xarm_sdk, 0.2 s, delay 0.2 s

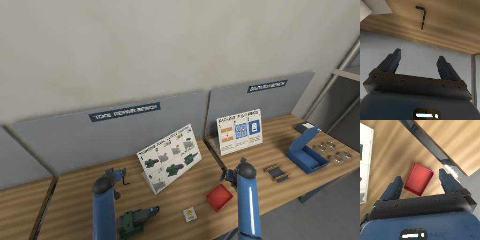R 524 -263 153, 30 0 -95, -27 -96 -8, 94. L 532 396 171, 66 26 -70, -40 92 -3, 94. Base. Camera 117 5 900, 79 4 -62, 5 -100 0
right.set_servo_cartesian([523.7, -262.7, 153.0, -175.0, -17.0, -17.0])
right.set_gripper_position(850)
left.set_servo_cartesian([531.8, 396.0, 170.7, -177.3, 45.2, -154.6])
left.set_gripper_position(850)
base.move(0.0, 0.0, 0.0)

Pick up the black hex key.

right.set_servo_cartesian([523.7, -263.0, 115.9, -175.0, -17.0, -17.0])
left.set_servo_cartesian([532.2, 394.7, 134.1, -177.3, 45.2, -154.6])
base.move(-0.2, -0.3, 0.0)
